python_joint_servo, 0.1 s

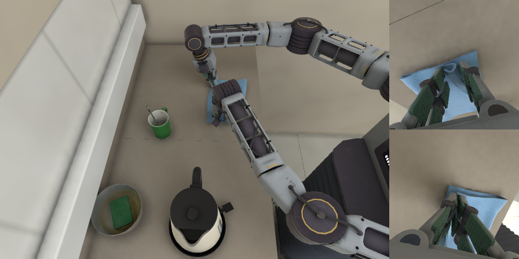R joints 81 52 -78 61 86 -111 -78, 608 -493 36, -34 1 -94, -94 6 34, 3. L joints 85 -15 -84 51 87 -73 -28, 574 -304 41, 4 -35 -94, 100 -6 6, 31. Torso joints 304. Camera 603 253 810, 8 -53 -85, -100 -7 -5
right.servo_j([1.419, 0.909, -1.355, 1.057, 1.499, -1.940, -1.362])
right.gripper.move(0.003)
left.servo_j([1.476, -0.269, -1.471, 0.896, 1.525, -1.268, -0.496])
left.gripper.move(0.031)
torso.move(0.304)

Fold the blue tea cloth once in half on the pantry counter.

right.servo_j([1.419, 0.908, -1.355, 1.055, 1.498, -1.941, -1.362])
right.gripper.move(0.000)
left.servo_j([1.490, -0.264, -1.459, 0.905, 1.526, -1.280, -0.492])
left.gripper.move(0.034)
